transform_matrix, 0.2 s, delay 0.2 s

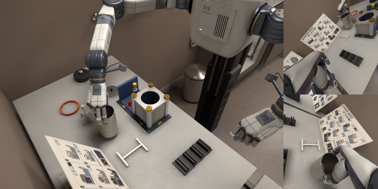R 672 -112 1025, 0 0 -100, 68 73 0, 77, tips 15 2 124, 24 94 126, 7 95 125, -9 40 60, -21 40 55. L 433 354 1098, 0 0 -100, -88 48 0, 20, tips 17 -23 106, 17 -72 108, 6 -44 74, -10 -40 66, -22 -39 59. Base. Camera 907 404 1678, -46 -53 -71, -73 68 -3
right matrix: -0.730 0.683 -0.001 0.672 0.683 0.730 -0.004 -0.112 -0.002 -0.004 -1.000 1.025; gripper: 0.077; thumb: 0.015 0.002 0.124; index: 0.024 0.094 0.126; middle: 0.007 0.095 0.125; ring: -0.009 0.040 0.060; little: -0.021 0.040 0.055
left matrix: -0.476 -0.879 -0.004 0.433 -0.879 0.476 -0.001 0.354 0.003 0.003 -1.000 1.098; gripper: 0.020; thumb: 0.017 -0.023 0.106; index: 0.017 -0.072 0.108; middle: 0.006 -0.044 0.074; ring: -0.010 -0.040 0.066; little: -0.022 -0.039 0.059
base: 0.000 0.000 0.000

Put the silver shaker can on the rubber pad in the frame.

right matrix: -0.730 0.683 0.000 0.671 0.683 0.730 -0.003 -0.113 -0.002 -0.003 -1.000 1.034; gripper: 0.063; thumb: 0.016 0.021 0.124; index: 0.023 0.085 0.127; middle: 0.007 0.085 0.125; ring: -0.009 0.041 0.057; little: -0.021 0.041 0.053
left matrix: -0.476 -0.879 -0.003 0.433 -0.879 0.476 -0.001 0.354 0.002 0.003 -1.000 1.098; middle: 0.006 -0.043 0.073; little: -0.021 -0.039 0.059
